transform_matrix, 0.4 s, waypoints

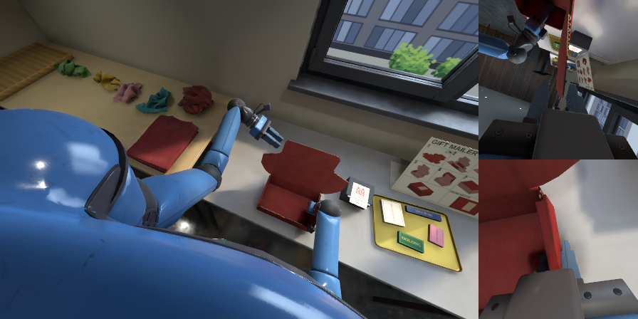R 475 -183 783, 28 0 -96, 1 -100 1, 13. L 586 84 1054, -7 -90 -43, 98 1 -18, 30. Base. Camera 89 31 1662, 48 23 -85, 43 -90 0
right matrix: 0.959 0.014 0.282 0.475 0.016 -1.000 -0.005 -0.183 0.282 0.009 -0.959 0.783; gripper: 0.013
left matrix: -0.167 0.984 -0.069 0.586 0.433 0.010 -0.901 0.084 -0.886 -0.180 -0.427 1.054; gripper: 0.030
base: 0.000 0.000 0.000

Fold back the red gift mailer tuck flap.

right matrix: 0.960 0.011 0.279 0.475 0.014 -1.000 -0.010 -0.184 0.279 0.014 -0.960 0.772; gripper: 0.000
left matrix: -0.229 0.968 -0.100 0.598 0.438 0.011 -0.899 0.066 -0.870 -0.250 -0.426 1.050
base: 0.000 0.000 -0.001
